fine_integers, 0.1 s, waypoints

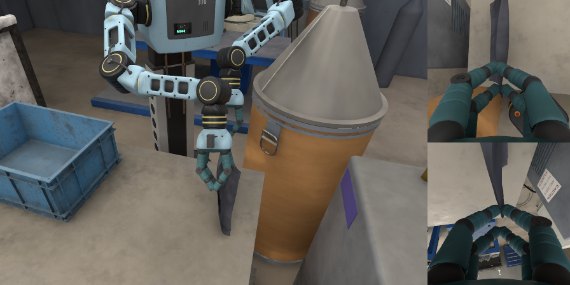R 676 -225 903, 46 -22 -86, 66 74 16, 0, tips 18 -4 132, 19 12 132, -19 6 132, -19 -4 132. L 511 -76 903, 38 -20 -90, -66 -74 -11, 0, tips 19 2 131, 19 -7 133, -19 -5 132, -19 11 131. Camera 1071 -491 1386, -67 43 -60, 51 86 5
67564,-22455,90301,9796,24147,-427,0,1814,-447,13223,1857,1160,13217,-1857,646,13155,-1857,-362,13172,51143,-7565,90292,28065,-11100,6800,0,1857,167,13119,1857,-709,13255,-1857,-475,13153,-1857,1074,13129

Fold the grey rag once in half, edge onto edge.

64752,-25340,88970,9965,23834,548,0,1818,1337,12299,1857,-1471,11899,-1857,-1687,11838,-1857,1969,11763,48282,-10355,88935,28044,-11095,6807,0,1857,-2818,10835,1857,3600,9452,-1857,3628,9452,-1857,-3218,9730
